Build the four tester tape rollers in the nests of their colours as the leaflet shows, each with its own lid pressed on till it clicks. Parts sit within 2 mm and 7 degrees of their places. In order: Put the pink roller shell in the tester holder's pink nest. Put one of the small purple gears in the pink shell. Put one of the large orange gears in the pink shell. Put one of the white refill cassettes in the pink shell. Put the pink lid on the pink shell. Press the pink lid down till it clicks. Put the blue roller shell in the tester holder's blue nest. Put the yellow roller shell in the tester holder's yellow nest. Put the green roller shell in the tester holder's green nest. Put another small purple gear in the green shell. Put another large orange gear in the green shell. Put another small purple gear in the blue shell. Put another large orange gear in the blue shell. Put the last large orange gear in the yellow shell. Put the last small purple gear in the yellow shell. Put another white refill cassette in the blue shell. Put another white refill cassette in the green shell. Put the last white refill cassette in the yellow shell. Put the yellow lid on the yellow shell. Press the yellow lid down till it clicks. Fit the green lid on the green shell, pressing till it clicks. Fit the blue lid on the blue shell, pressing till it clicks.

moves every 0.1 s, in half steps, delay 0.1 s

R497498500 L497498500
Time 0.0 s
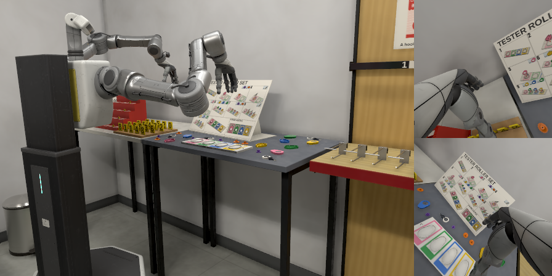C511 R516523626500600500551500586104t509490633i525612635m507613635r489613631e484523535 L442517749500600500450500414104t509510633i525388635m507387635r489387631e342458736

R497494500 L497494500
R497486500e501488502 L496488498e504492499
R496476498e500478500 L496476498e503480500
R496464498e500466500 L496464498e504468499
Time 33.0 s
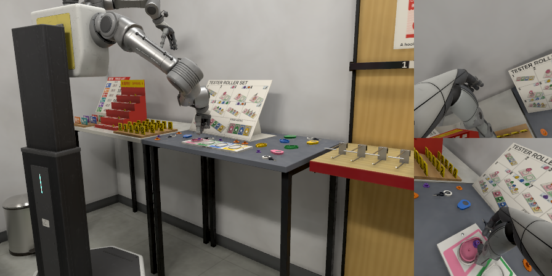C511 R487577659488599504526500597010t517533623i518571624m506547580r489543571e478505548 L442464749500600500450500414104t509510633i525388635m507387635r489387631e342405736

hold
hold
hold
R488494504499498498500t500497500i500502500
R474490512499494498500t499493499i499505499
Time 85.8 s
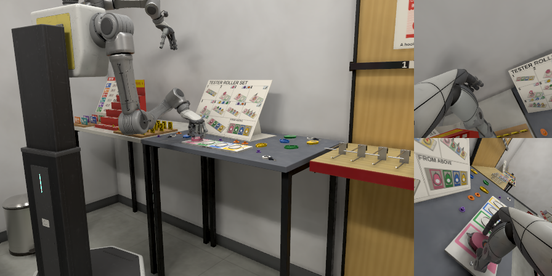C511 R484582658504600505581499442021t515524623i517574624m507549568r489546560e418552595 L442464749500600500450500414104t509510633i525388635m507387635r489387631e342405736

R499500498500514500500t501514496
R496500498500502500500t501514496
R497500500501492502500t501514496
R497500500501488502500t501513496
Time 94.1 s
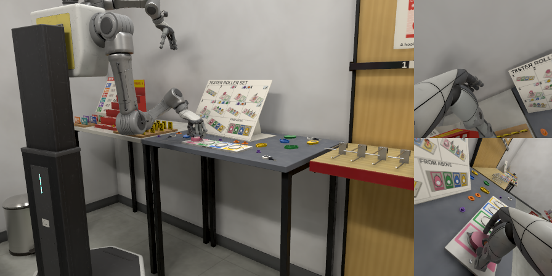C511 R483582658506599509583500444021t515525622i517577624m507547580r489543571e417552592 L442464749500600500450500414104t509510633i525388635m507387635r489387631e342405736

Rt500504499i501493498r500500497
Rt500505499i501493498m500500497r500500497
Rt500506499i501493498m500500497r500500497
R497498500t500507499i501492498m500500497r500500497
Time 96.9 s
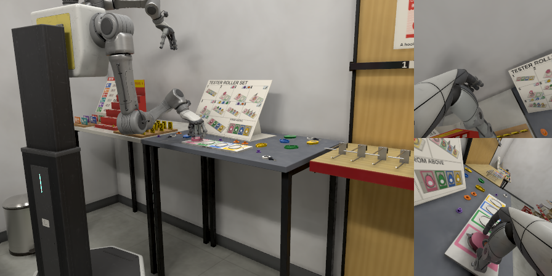C511 R483582658507599508577499436022t515523622i517576624m507548568r489547561e417552596 L442464749500600500450500414104t509510633i525388635m507387635r489387631e342405736

R498486497i499507500m500499506r500498505
R496482495i499505500m500498508r500497507
R493476493m500499508r500497507
R490478490m500500506r500499505
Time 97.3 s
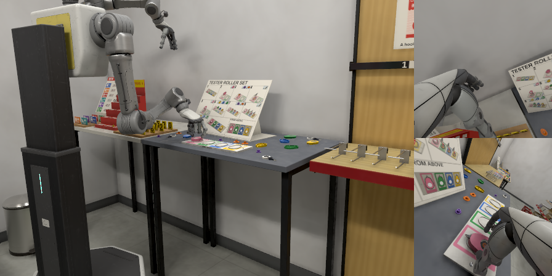C511 R483580657507599508577500436030t514519622i516583624m507547574r489545565e417552596 L442464749500600500450500414104t509510633i525388635m507387635r489387631e342405736

R489480488r500500503
R491486491r500500502
Rm500500501
Rr500500501
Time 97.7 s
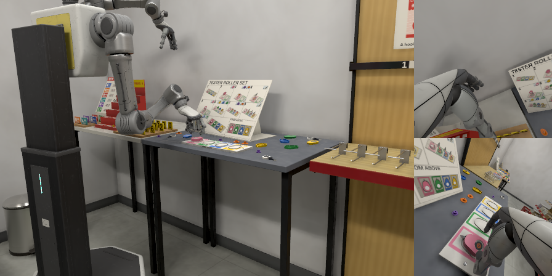C511 R482576655507599508577500436030t514519622i516583624m507547579r489543570e416552595 L442464749500600500450500414104t509510633i525388635m507387635r489387631e342405736

R499498498
R498498497
hold
hold
B501496500
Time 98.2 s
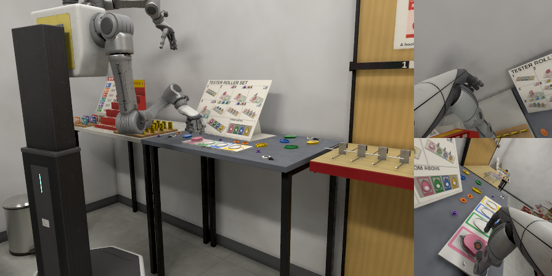C511 R482576655507599508577500436030t514519622i516583624m507547580r489543571e416552595 L442464749500600500450500414104t509510633i525388635m507387635r489387631e342405736

B503484500
B506469500
B508457500
B510450500
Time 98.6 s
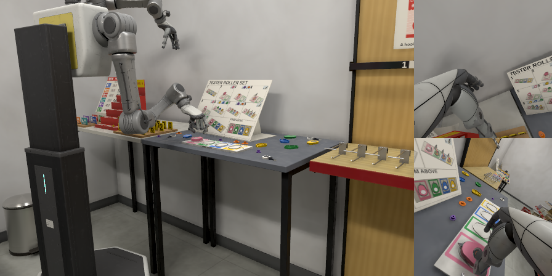C511 R488576653508599508577499436030t514519622i516583624m507547580r489543571e421552593 L448464747501600500450500414104t509510633i525388635m506387635r489387631e348405734

B509451499
B508460499
R490494503 B505474500
hold
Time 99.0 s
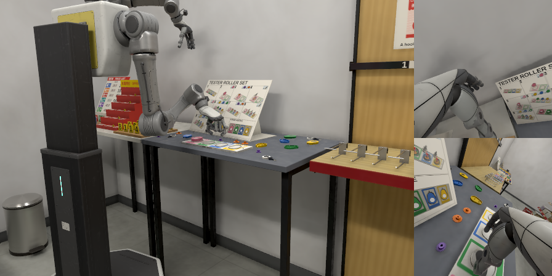C511 R509577645506599508577500436030t514519622i516583624m507547580r489543571e440552587 L470465739499600500449500414104t509510633i525388635m507387635r489387631e367405728

hold
hold
hold
hold
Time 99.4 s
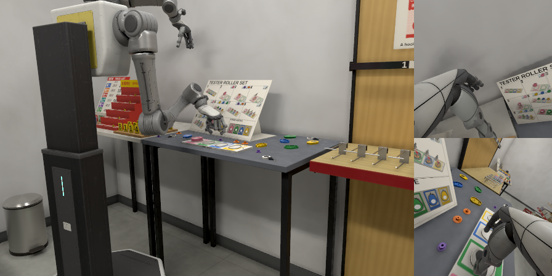C511 R507576646508599508577499436030t514519622i516583624m507547580r489543571e442552586 L467464740500600500450500414104t509510633i525388635m506387635r489387631e368405727

hold
hold
hold
hold
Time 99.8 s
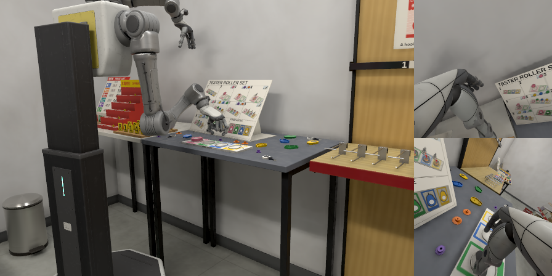C511 R509576646507599508577500436030t514519622i516583624m507547580r489543571e442552586 L469464739500600500449500414104t509510633i525388635m507387635r489387631e369405727

hold
R509496499500496500500
R523492498500492500500
R548486498502486499500
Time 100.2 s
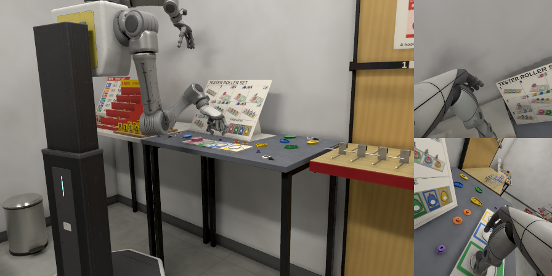C511 R509576646507599508578499437030t514519622i516583624m507547580r489543571e443552586 L468464740500600500449500414104t509510633i525388635m507387635r489387631e369405727

R572482497503478498500
R596478497503468498500e580486474
R612476498503462498500e594480469
R621480497503460498500e596474465
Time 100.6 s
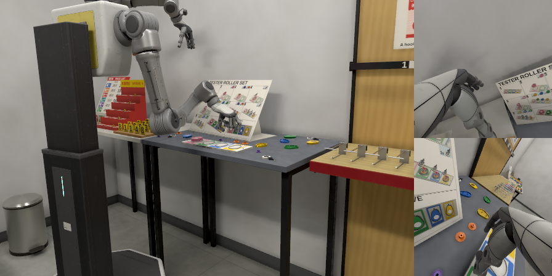C511 R523573646506599510586500449030t514519622i516583624m507547580r489543571e453551582 L469464740500600500449500414104t509510633i525388635m507387635r489387631e369405727

R624486497504460499500e591468466
R624490497506460498500e590464467
R622496498506460498500e584460469
R624502497505460496500e582456473
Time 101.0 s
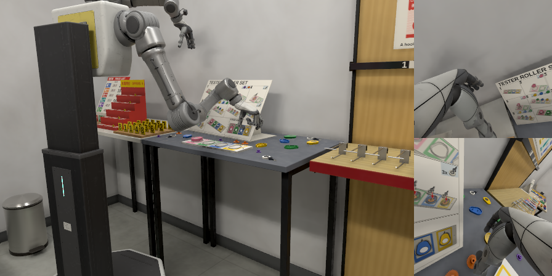C511 R551571646502599513598501479030t514519622i516583624m507547580r489543571e472544576 L469464739500600500449500414104t509510633i525388635m507387635r489387631e369405727

R622508498506460498500e580452481
R619514498506460498500e579450490
R614518497506464498500i500499500e573448499
R598522496505470496500
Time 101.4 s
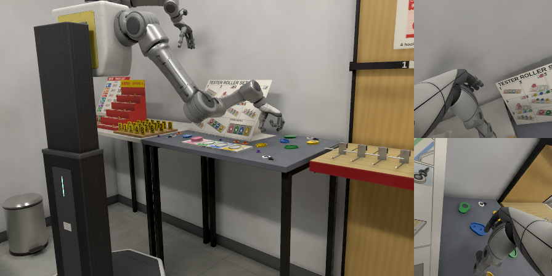C511 R576574646498599516600501507030t514519622i516583624m507547580r489543571e489535572 L469464739500600500449500414104t509510633i525388635m506387635r489387631e368405727

R575524495503476498500
R546524496503484498500
R523520498503492498500
R504516499
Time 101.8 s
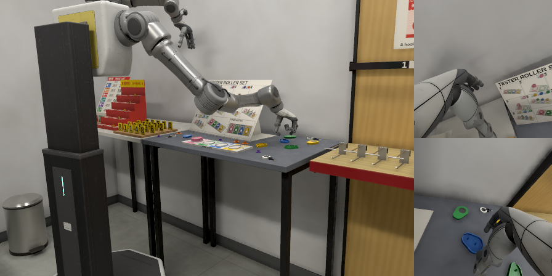C511 R591580646495598517598501522030t514519622i516582624m507547580r489543571e500527574 L469464739500600500449500414104t509510633i525388635m507387635r489387631e368405727

R499508498
R497504500
hold
hold
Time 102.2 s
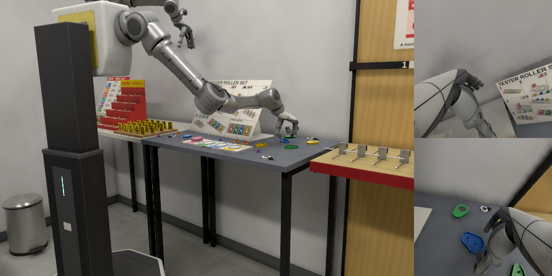C511 R591582646496598517597500523030t514519622i516582624m507547580r489543571e500527575 L469464739500600500449500414104t509510633i525388635m507387635r489387631e368405727

hold
hold
R494502505500502500500
R493508510
R492512513500502500500
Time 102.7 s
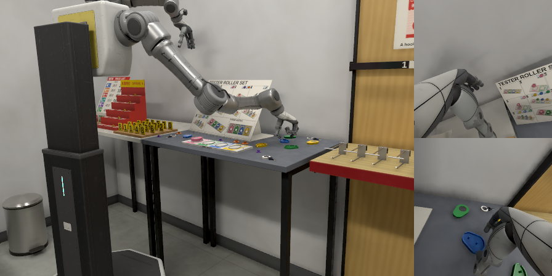C511 R591583647496598518598500522030t514519622i516582624m507547580r489543571e499527575 L469464739500600500449500414104t509510633i525388635m507387635r489387631e368405727

R493514515
R494512509
R497510502
hold
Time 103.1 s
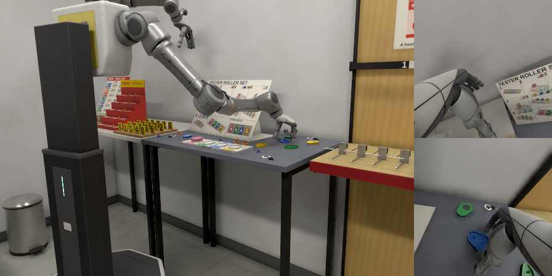C511 R590586649496598517598500521030t514519622i516582624m507547580r489543571e499528578 L469464740500600500449500414104t509510633i525388635m507387635r489387631e368405727

hold
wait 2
Rt500503500i500497500
Rt501505500i501496500
Ri501495500
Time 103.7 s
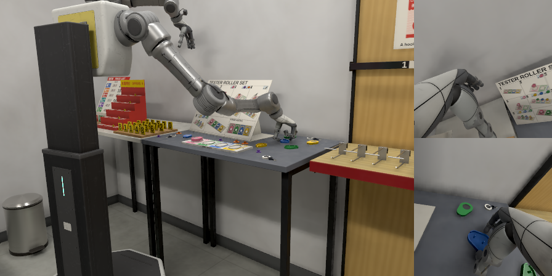C511 R590586649496598517598500521028t515520622i517581624m507547580r489543571e498528579 L469464739500600500449500414104t509510633i525388635m507387635r489387631e368405727

Ri501495500
Rt500503500i500495500
Rt500499500i500499500
Rt500505499i500496498m500500499r500500499
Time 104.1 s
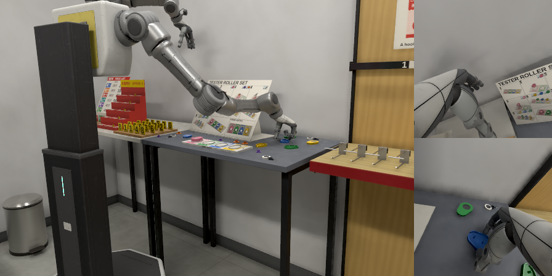C511 R590586649496598518598500521022t515523622i517576624m507547580r489543571e498528579 L469464739500600500449500414104t509510633i525388635m507387635r489387631e368405727

Rt500505499i501495498m500500497r500500497
Rt500507499i501493498m500500496
Rt500508498r500500497
Rt500509498i501492498m500500497r500500497
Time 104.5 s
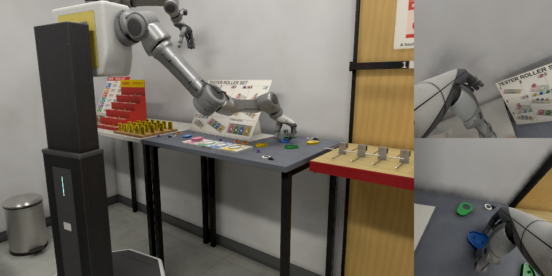C511 R590586649496598517598500521022t515523622i517575623m507547577r489544568e498528578 L469464739500600500449500414104t509510633i525388635m507387635r489387631e368405727

Rt501507498i501493498m500500497r500500497
Rt500507499m500500497r500500497
Rt500507499m500500497r500501497
Rm500500497r500501497
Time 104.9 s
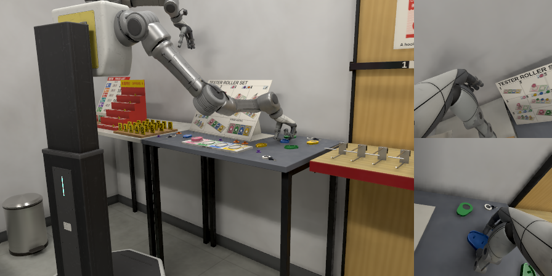C511 R590586649496598518598500521022t515523622i517575623m507547573r489544565e498528578 L469464739500600500449500414104t509510633i525388635m507387635r489387631e368405727

R497496500
Rt501507498m500500497r500501498
R497494500
R497492500
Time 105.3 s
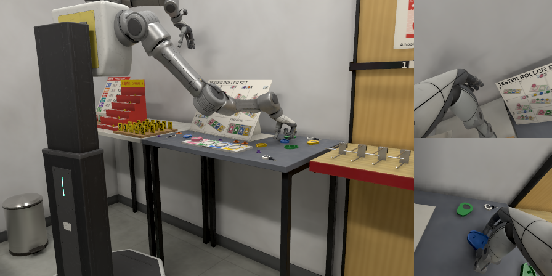C511 R590586649496598517598500521022t515523622i517575623m507547570r489545562e498528578 L469464739500600500449500414104t509510633i525388635m507387635r489387631e368405727

R497486500t501507499m500502499r500501499
R497480500
R497476500
R496474498
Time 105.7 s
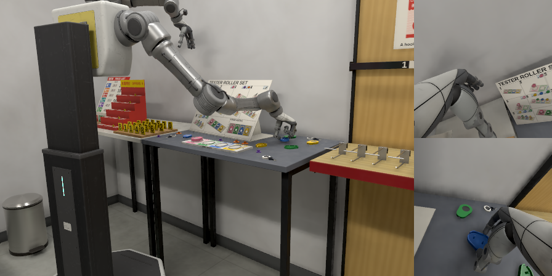C511 R590584649496598518598500521023t515523622i517575623m507549568r489546561e499528578 L469464739500600500449500414104t509510633i525388635m507387635r489387631e368405727

R496476498
R499480498
R499488498
R497492500
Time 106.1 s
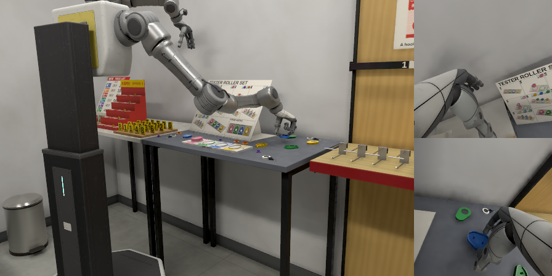C511 R590580649496598518598500521023t515523623i517575623m507549568r489546560e499528577 L469464739500600500449500414104t509510633i525388635m507387635r489387631e368405727

hold
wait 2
R497492500
R493488497500502500500
R481480494500506500500
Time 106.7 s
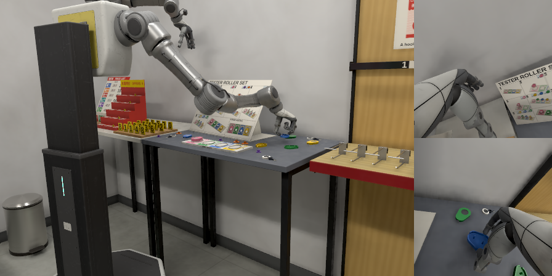C511 R590579649496598517598500521023t515523623i517575623m507549568r489546560e499527576 L469464739500600500449500414104t509510633i525388635m507387635r489387631e368405727

R464476491500510500500
R442474488499516498500t501508498
R423474482500522500500t500509498i501491498
R408476478500526500500t501511498i502490497
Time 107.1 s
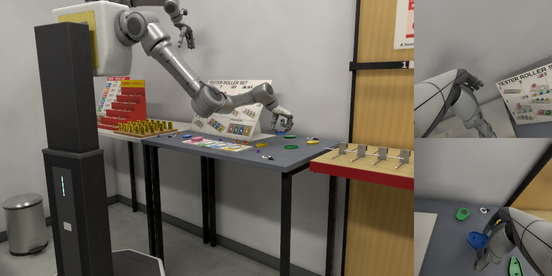C511 R584575647498598518599500514023t515523622i517575624m507549568r489546560e495530573 L469464739500600500449500414104t509510633i525388635m507387635r489387631e368405727

R399478477500528500500t501512497i502489496
R391484475500532500500t501513497i502487495e431540486
R385490474498534501500t501514496i502486494
R381496472498536501500t501514496
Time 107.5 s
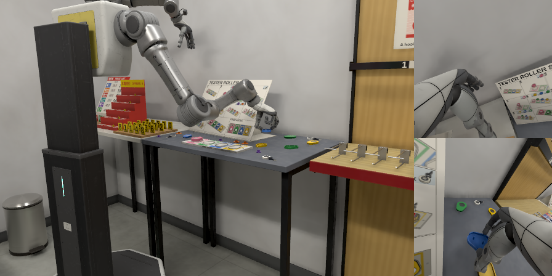C511 R564571642502598518600499494023t515523622i518575624m507549568r489546560e481539567 L469464739500600500450500414104t509510633i525388635m507387635r489387631e368405727

R377500473500536503500t501514496
R373506471501538502500t501515496i502486495
R373512471501538502500t501514497e400530508
R376518471502538499500t501514497e402522501
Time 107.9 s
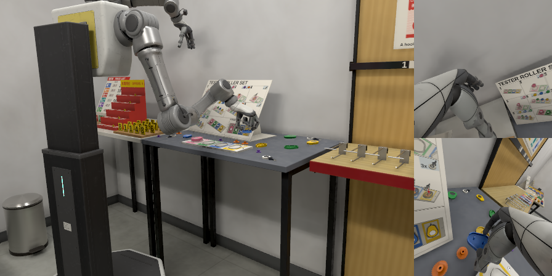C511 R540571636507598518595499468022t515523622i518575624m507549568r489546560e461547567 L469464739500600500449500414104t509510633i525388635m507387635r489387631e369405727

R382524474502536499500t501514496e422510487
R402528477502532499500t501515496e436504487
R426530482503524500500t501515496e444504494
R453530490501514502500t501514496e458504500
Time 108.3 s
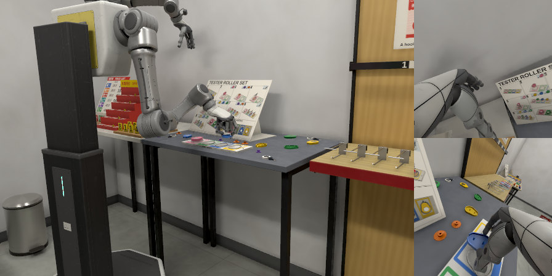C511 R518575630513598518584499445022t515523623i518575624m507549568r489546560e443550564 L469464739500600500449500414104t509510633i525388635m507387635r489387631e369405727

R474526494498508501500t501512497i501488496e478502501
R487518499t501508498i501492497m500500499e499498498
R494512499t501506499i501494498e510498493
Re513498493
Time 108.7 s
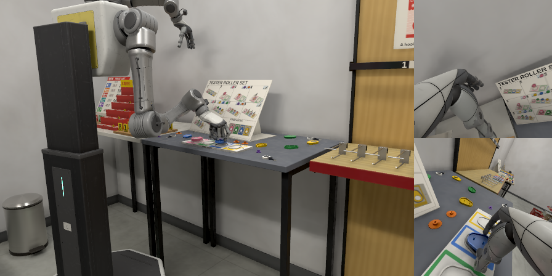C511 R511581629514597517579499439023t515523622i517575624m507549568r489546560e438550563 L469464740500600500449500414104t509510633i525388635m507387635r489387631e369405727

hold
hold
hold
hold
R502500499500504500500
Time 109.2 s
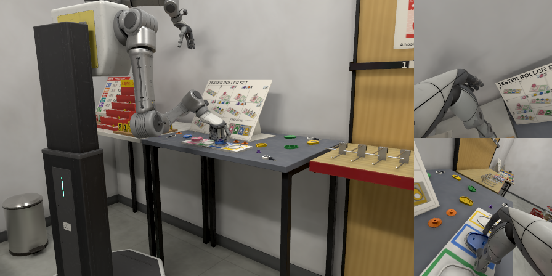C511 R511581629514598517580499439023t515523623i518575624m507549567r489546560e439550562 L469464739500600500449500414104t509510633i525388635m507387635r489387631e369405727

R503502498500510500500
R503504498
R499506498
R497508500502500499500
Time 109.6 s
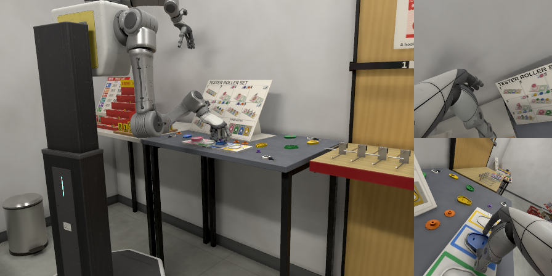C511 R512582629514598516577499436023t515523623i518575624m507549567r489546560e439550564 L469464739500600500449500414104t509510633i525388635m507387635r489387631e369405727

R497508500
Rt501507498i501493498
Rt501509498i501492498
Rt501508498i500493498
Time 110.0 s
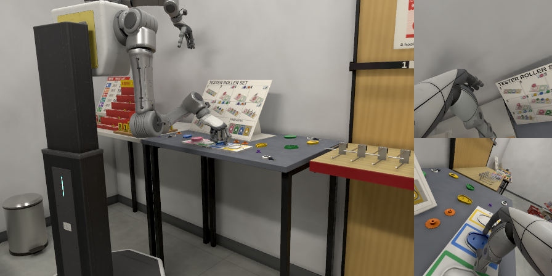C511 R512584629515597517577499436023t515523623i518575624m507549567r489546560e438550563 L469464739500600500449500414104t509510633i525388635m507387635r489387631e369405727

hold
Rt501506498i501494498
Rt500502500i500498500
Rt500499500i501500500
